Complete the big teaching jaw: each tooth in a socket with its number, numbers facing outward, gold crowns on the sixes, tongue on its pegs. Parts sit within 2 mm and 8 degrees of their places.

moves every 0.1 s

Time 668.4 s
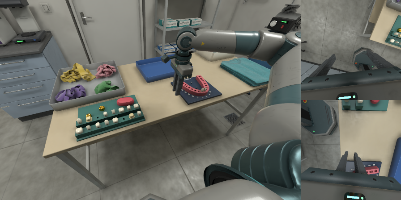C544 R532606372501600501476500597025e615540346 L362567267500600499569500573128e340535193 E472544

R432499467
R432500468499498501500
R433500468499498501500
R434499468499497501500
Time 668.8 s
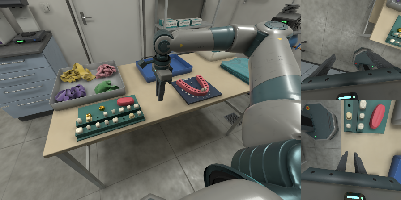C544 R509606362501600500474500596025e596535356 L362567267500600499569500573128e340535193 E472544

R436499468e435489522
R436499469500498501500e433487518
R434500470500498501500e428489515
R431500470500497501500e424492512
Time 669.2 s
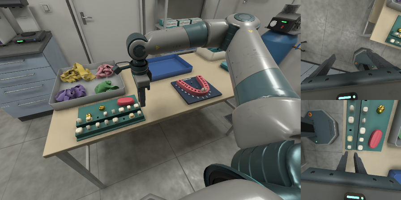C544 R487606352501600500471500596025e574531363 L362567267500600499569500573128e340535193 E472544

R430499471e422494508
R430498471500498501500e423493503
R431497472500498501500
R433497472500497501500
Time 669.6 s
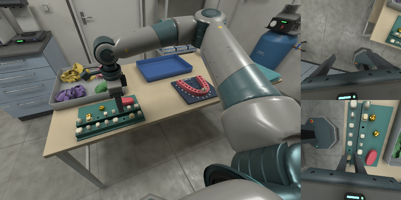C544 R464605343501600500469500595025e548528365 L362567267500600499569500573128e341535193 E472544

R434499472
R435501471500498501500
R438504470500498501500
R444506469500498501500
